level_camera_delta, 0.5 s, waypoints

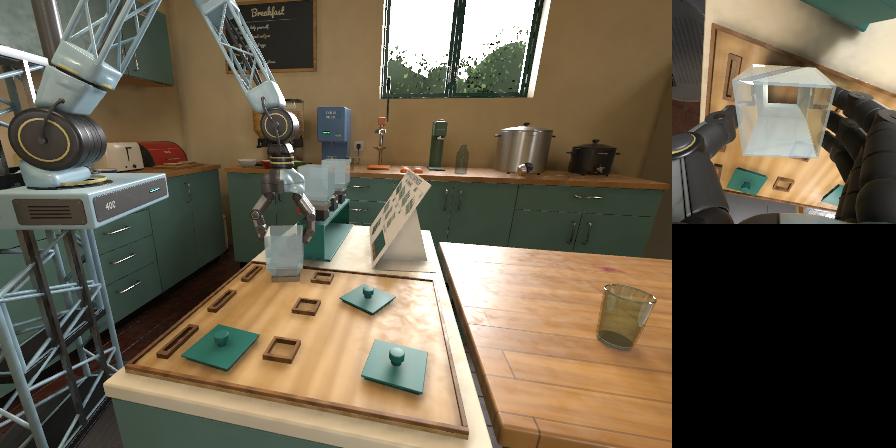R -135 258 783, 1 100 0, 100 -1 8, 93, tips 0 -61 176, 30 56 178, 0 56 178, -30 56 178. Base. Camera 394, 0 28 96, 100 -1 0

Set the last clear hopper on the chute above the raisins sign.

R499485500500500500482t500530497i500481499m500481499r500481499 B500500500
